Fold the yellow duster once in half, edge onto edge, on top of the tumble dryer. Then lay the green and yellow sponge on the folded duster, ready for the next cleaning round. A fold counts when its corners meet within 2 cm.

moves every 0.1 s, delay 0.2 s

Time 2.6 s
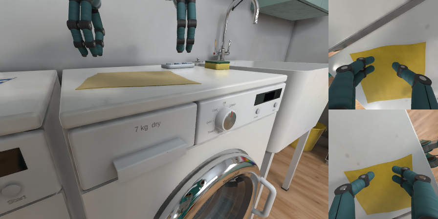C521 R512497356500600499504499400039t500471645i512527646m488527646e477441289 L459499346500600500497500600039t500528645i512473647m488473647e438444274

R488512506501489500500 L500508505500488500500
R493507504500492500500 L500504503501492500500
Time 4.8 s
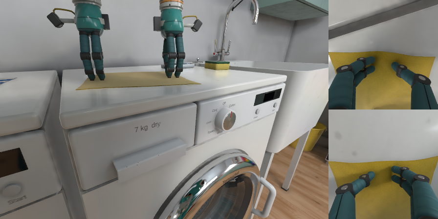C521 R506512360500600500523500403035t500473646i512525647m488525647e476450291 L457512349500600500478500598034t500526645i512475646m488475646e442454277

Rt500505500i500496500m500496500 Lt500496500
Rt500505500i500496500m500496500 Lt500496501i500503501m500504501
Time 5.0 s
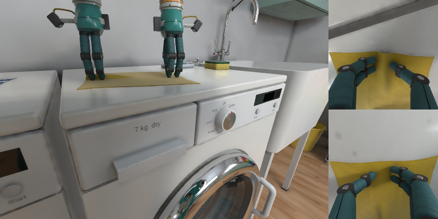C521 R506512360500600500523500403029t500476645i512522646m488522646e476450291 L457512350500600500478500598030t500524645i512477646m488477646e442454276

Rt500505500i500496500m500496500 Lt500496501i500503501m500504501
Rt500504500 Lt500495500i500504500m500504500
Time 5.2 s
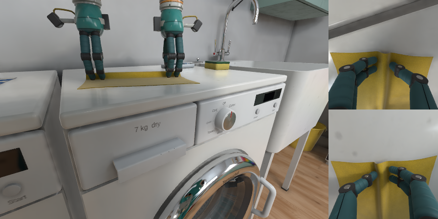C521 R506512360500600500523500403023t500479645i512519646m488520646e476450291 L457512350500600500478500598025t500521645i512479646m488479646e442454276

Rt500504500i500496500m500496500 Lt500494500i500505500m500505500
Rt500504501 Lt500494500i500505500m500505500
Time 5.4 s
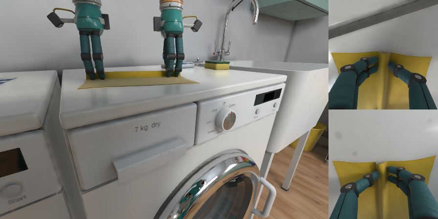C521 R506512360500600500523500403018t500482645i512517646m488517646e476450291 L457512350500600500478500598021t500519646i512480646m488481647e442453276

Rt500504501i500497501m500497501 Lt500495500m500505500
Rt500504501i500497501m500497501 Lt500495500i500504500m500505500
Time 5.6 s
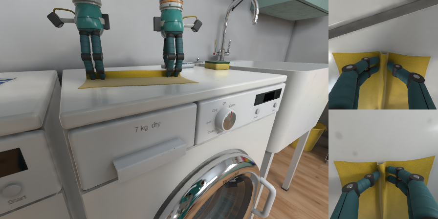C521 R506512360500600500523500403014t500484645i512515646m488515646e476450291 L457512350500600500478500598015t500516646i512483646m488484646e442453276

Rt500505500i500496500m500496500 Lt500495500i500504500m500505500
Rt500506500i500495500m500495500 Lt500495500i500504500m500505500
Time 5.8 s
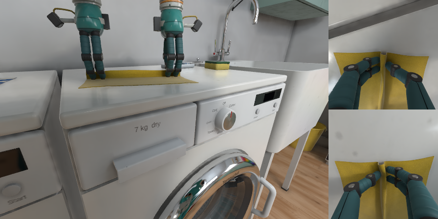C521 R506512360500600501523500403009t500487646i512514646m488514646e476450291 L457512350500600500478500598009t500512645i512486646m488487646e442453276

Rt500505500i500495500m500495500 Lt500496500i500504500m500505500
Rt500505500i500496500m500496500 Lt500496500i500504500m500504500
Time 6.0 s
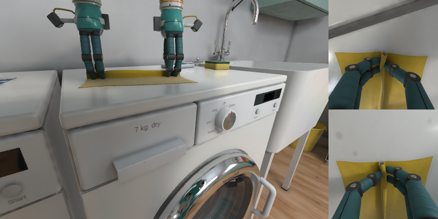C521 R506512360500600501523500403005t500490646i512511646m488511646e476450291 L457512350500600500478500598003t500509645i512488646m488489646e442453276

Rt500505500i500495500m500495500 Lt500495500i500504500m500505500
Rt500500499i500495500m500495500 Lt500499500i500504500m500505500
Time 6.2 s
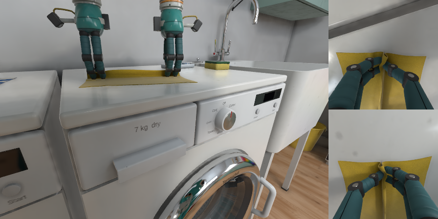C521 R506512360500600501523500403000t500493646i512508647m488508647e476450291 L457512350500600500478500598000t500507646i512491646m488492647e442453276

Rt500500499i500494499m500494499 Lt500500499i500505500m500501499
Ri500493499m500498499 Lt500500499i500506500m500501499
Rt500505499i500498499m500497499 Li500506499
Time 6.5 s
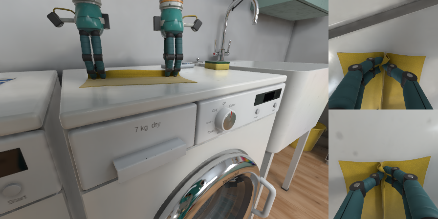C521 R506511360500600500523500403000t500492646i512506647m488506647e476450291 L457512350500600500478500598000t500507646i512493647m488493647e442453277

Rt500508497i500496498m500495498 Lt500497499i500502499m500502499
Rt500511496i500494497m500493497 Lt500493497i500504498m500505498
Rt500511495i500493497m500492497 Lt500490496i500506497m500507497
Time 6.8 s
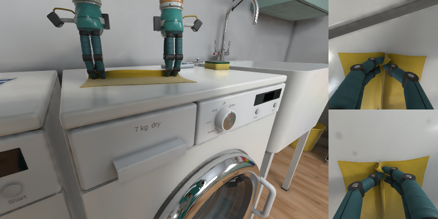C521 R506512360500600500523500403000t500492646i512506647m488506647e476450291 L457512350500600500478500598000t500508646i512495647m488493647e442453277

Lt500490496i500507497m500508497
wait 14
R500503500 L500502500
R499496499 L501496500
R498487499 L502487501
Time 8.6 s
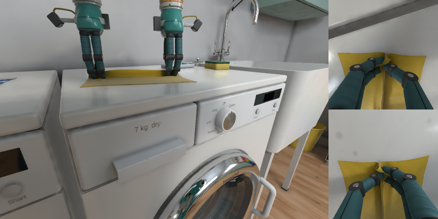C521 R506512360500600500523500403000t500493646i512506647m488506647e476450291 L457512350500600500478500598000t500507646i512494647m488494647e442453276

R498477500 L502476501
R499474500 L501473500
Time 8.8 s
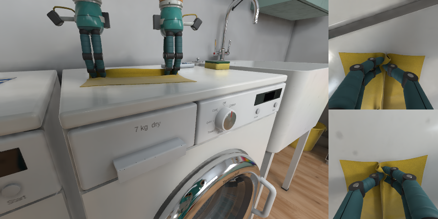C521 R505510360500600500523500403000t500493646i512505647m488506647e476449290 L458511349500600500478500598000t500507646i512494647m488494647e442453276

R500483500 L500483499
R500494500
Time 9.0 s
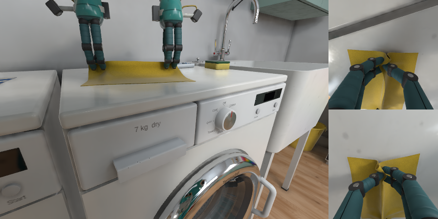C521 R505505360500600500523500403000t500493646i512505647m488506647e476447290 L458505350500600500478500598000t500507646i512494647m488494647e444451276

hold
hold
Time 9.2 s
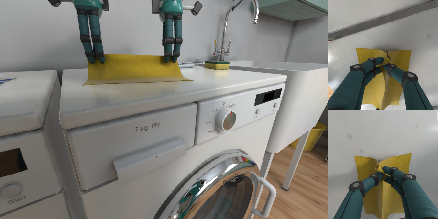C521 R505502360500600500523500403000t500493646i512505647m488506647e477445290 L458502350500600500478500598000t500507646i512494647m488494647e446450276

L501500500
hold
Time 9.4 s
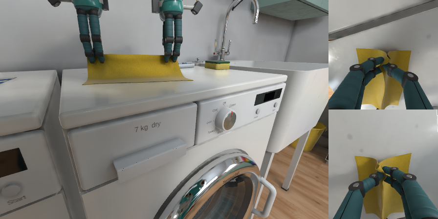C521 R505502360500600500523500403000t500493646i512505647m488506647e477445290 L458502350500600500478500598000t500507646i512494647m488494647e446449276

hold
hold
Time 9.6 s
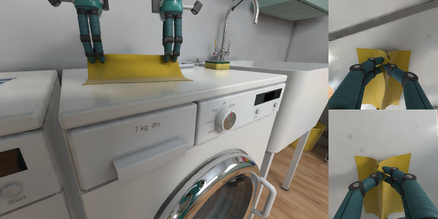C521 R505502360500600500523500403000t500493646i512505647m488506647e477445290 L458502350500600500478500598000t500507646i512494647m488494647e446450276

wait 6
R499489505507500502500 L498489506507500502500
R497477511515500504500 L497477512514500504500
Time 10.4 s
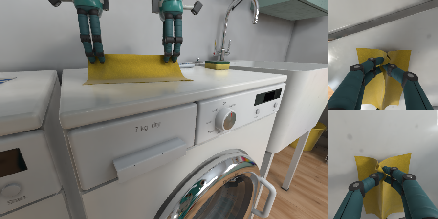C521 R505502360500600500523500403000t500493646i512505647m488506647e477445290 L458502350500600500478500598000t500507646i512494647m488494647e446450276

R495469516518500504500e498487486 L495468516518500504500
R494466521518500504500e500487490 L495466520518500504500
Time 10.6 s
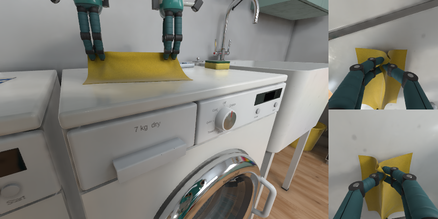C521 R505499362498600507522507403000t500493646i512505647m488506647e476444289 L457499352498600507478493597000t500507646i512494647m488494647e443447275

R494466527518500505500e501489494 L494466526518500504500
R494471527517500504500e501493497 L494470528518500504500
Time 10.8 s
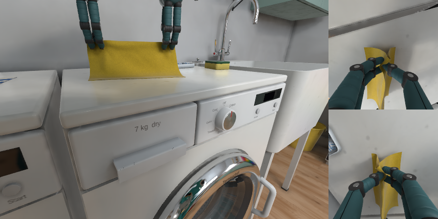C521 R503491366496598521522521405000t500493646i512505647m488506647e476441286 L456492356495598520478479595000t500507646i512494647m488494647e438441274

R498486510513500503500e497498490 L498486511513500503500
R503504487508500502500 L503504488507500502500
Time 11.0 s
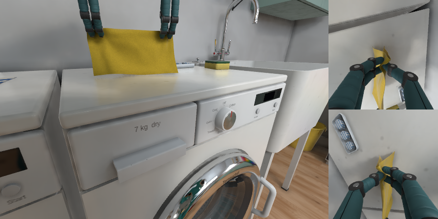C521 R502484372492594533521534408000t500493646i512505647m488506647e476439284 L455485362492594533479466592000t500507646i512494647m488494647e437437272

R506515473505500501500 L506515473505500501500e467480482
R507521469504500501500i500493497 L507521468504500500500e472482483
